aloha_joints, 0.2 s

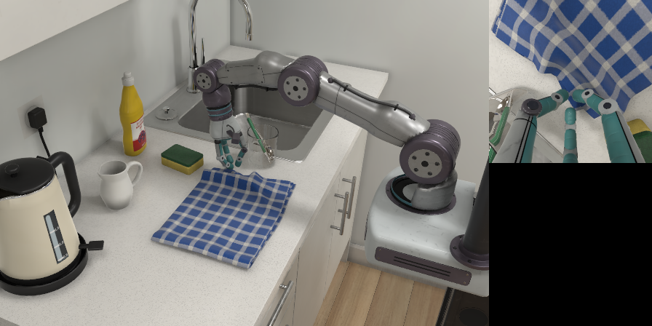R joints 4 66 42 87 -18, 509 -27 40, -25 2 -97, 94 26 -24, 15, tips 0 -10 124, 9 5 123, -19 11 123. Torso joints 663. Camera 38 1003 781, 33 -77 -55, -92 -40 1
[0.063, 1.144, 0.735, 1.518, -0.320, 0.13, 0.000, -0.010, 0.124, 0.009, 0.005, 0.123, -0.019, 0.011, 0.123, 0.663]

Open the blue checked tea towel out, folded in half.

[0.071, 1.186, 0.698, 1.510, -0.327, 0.12, 0.000, -0.010, 0.123, 0.008, 0.005, 0.123, -0.020, 0.011, 0.123, 0.663]
